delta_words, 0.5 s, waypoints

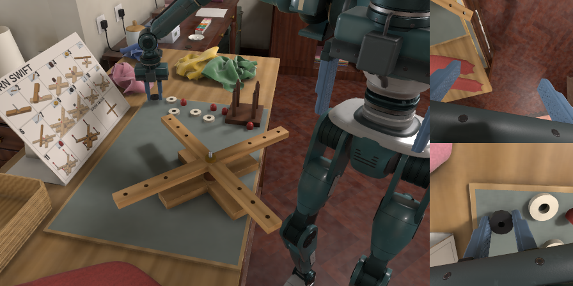R -219 612 1113, 0 100 0, 100 0 5, 30. L 184 229 355, 0 100 0, 74 0 -67, 110. Base. Camera 645, 0 59 80, 100 0 0

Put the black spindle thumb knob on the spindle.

R right 49 up 54 near 101 ccw 33 close 30 L right 0 B500500500
